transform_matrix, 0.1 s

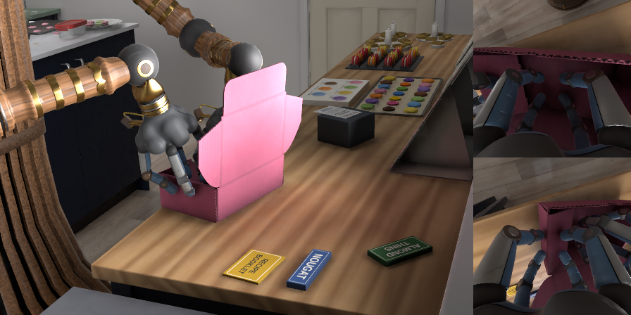R 590 -147 875, 17 27 -95, 84 47 28, 50, tips 0 -35 179, 35 1 178, 0 35 179, -34 0 179. L 622 -27 829, -9 -32 -94, -51 83 -23, 49, tips 0 34 178, 34 0 178, 0 -35 179, -35 0 179. Base. Camera 1237 -1340 1411, -38 86 -34, 92 39 -5
right matrix: -0.521 0.836 0.170 0.590 0.841 0.470 0.268 -0.147 0.144 0.283 -0.948 0.875; gripper: 0.050; thumb: 0.000 -0.035 0.179; index: 0.035 0.001 0.178; middle: 0.000 0.035 0.179; ring: -0.034 0.000 0.179
left matrix: -0.854 -0.513 -0.088 0.622 -0.463 0.826 -0.322 -0.027 0.237 -0.234 -0.943 0.829; gripper: 0.049; thumb: 0.000 0.034 0.178; index: 0.034 0.000 0.178; middle: 0.000 -0.035 0.179; ring: -0.035 0.000 0.179
base: 0.000 0.000 0.000

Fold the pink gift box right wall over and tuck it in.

right matrix: -0.515 0.838 0.179 0.590 0.855 0.485 0.185 -0.147 0.068 0.248 -0.966 0.869; thumb: 0.000 -0.035 0.178; index: 0.036 -0.002 0.179; ring: -0.033 0.002 0.178
left matrix: -0.855 -0.511 -0.090 0.621 -0.458 0.825 -0.330 -0.028 0.243 -0.241 -0.940 0.821; gripper: 0.060; thumb: 0.000 0.044 0.182; index: 0.035 0.000 0.179; ring: -0.043 -0.001 0.182
